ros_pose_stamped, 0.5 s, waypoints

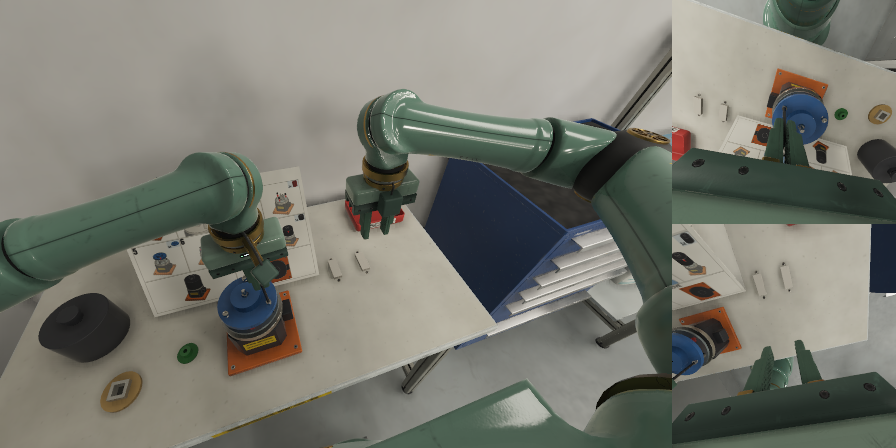R 422 -202 260, 0 0 -100, -2 -100 0, 30. L 394 25 233, 1 -1 -100, -7 100 -1, 4. Base. Camera 120 -25 630, 66 -21 -72, -31 -95 0
right_pose: {position: {x: 0.4223, y: -0.2019, z: 0.2603}, orientation: {x: 1.000, y: -0.009, z: 0.000, w: 0.001}}
right_gripper: {position: 0.0305}
left_pose: {position: {x: 0.3937, y: 0.0251, z: 0.2332}, orientation: {x: -0.034, y: 0.999, z: -0.006, w: 0.006}}
left_gripper: {position: 0.0044}
base: {forward: 0.0000, left: 0.0000, turn_left: 0.000}

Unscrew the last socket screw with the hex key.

right_pose: {position: {x: 0.4222, y: -0.2019, z: 0.2599}, orientation: {x: 1.000, y: -0.009, z: 0.001, w: 0.001}}
left_pose: {position: {x: 0.3907, y: 0.0243, z: 0.2319}, orientation: {x: -0.555, y: 0.832, z: -0.005, w: 0.000}}
left_gripper: {position: 0.0000}
base: {forward: 0.0002, left: -0.0006, turn_left: 0.000}
